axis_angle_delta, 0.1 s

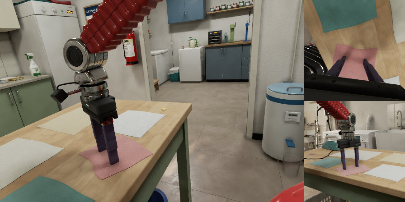R 425 456 874, 0 0 -100, 95 31 0, 71. Camera -51 454 1163, 91 -28 -32, -33 -94 -11

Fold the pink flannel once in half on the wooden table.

position: -0.6 -0.4 -0.3; rotation: 0.00 0.01 1.00 3.5; gripper: 7.2
